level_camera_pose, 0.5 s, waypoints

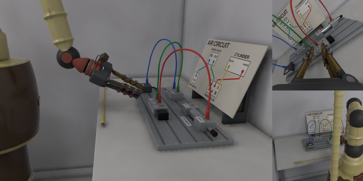R 1 239 812, 88 46 10, -17 51 -84, 28. Camera 1138, 0 29 96, 100 0 0
R500560453588546510483551416028

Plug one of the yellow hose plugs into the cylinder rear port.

R491555450577564496437575479028
